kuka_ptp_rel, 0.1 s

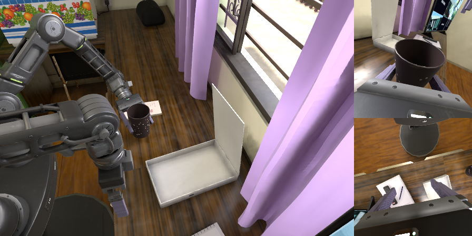R joints 0 3 13 105 -21 78 19, 434 -198 1067, 0 0 -100, 0 100 0, 110. L joints 29 38 -5 106 59 63 33, 515 199 856, 32 -85 -42, -93 -36 3, 87. Torso joints 530. Camera 505 -502 1623, 16 67 -72, 97 -23 1

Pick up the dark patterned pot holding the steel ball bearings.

L: PTP_REL {A1 -1.20, A2 0.27, A3 0.74, A4 0.49, A5 1.99, A6 -1.12, A7 3.46}
L: GRIP(77.4)
